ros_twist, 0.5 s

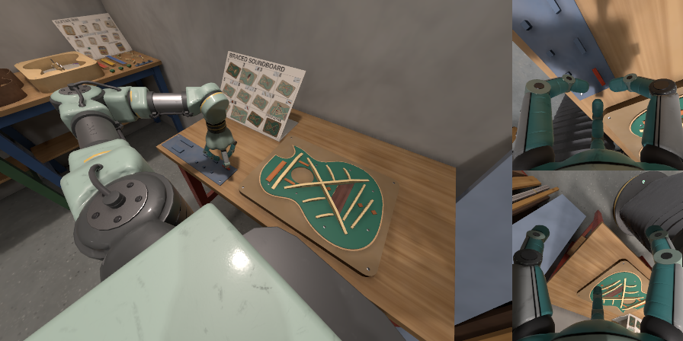R 332 -299 219, 0 0 -100, -35 94 0, 142, tips 0 -82 147, 71 41 147, -71 41 147. L 308 460 54, 0 0 -100, 99 14 0, 32, tips 0 27 133, 19 -11 133, -19 -11 132. Base. Head 45 50. Camera 78 56 529, 45 46 -77, 71 -71 0

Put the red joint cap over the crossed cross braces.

right_twist: {linear: {x: 0.000, y: 0.000, z: 0.000}, angular: {x: 0.00, y: 0.00, z: 0.00}}
right_gripper: {position: 0.142}
right_thumb: {thumb_x: 0.000, thumb_y: 0.000, thumb_z: 0.000}
right_index: {index_x: 0.000, index_y: 0.000, index_z: 0.000}
right_middle: {middle_x: 0.000, middle_y: 0.000, middle_z: 0.000}
left_twist: {linear: {x: 0.000, y: -0.001, z: -0.004}, angular: {x: -0.01, y: 0.00, z: 0.00}}
left_gripper: {position: 0.024}
left_thumb: {thumb_x: 0.000, thumb_y: -0.006, thumb_z: -0.002}
left_index: {index_x: -0.004, index_y: 0.002, index_z: 0.000}
left_middle: {middle_x: 0.002, middle_y: 0.001, middle_z: -0.001}
cmd_vel: {linear: {x: 0.000, y: 0.000}, angular: {z: 0.000}}
head: {pan: 0.00, tilt: 0.00}
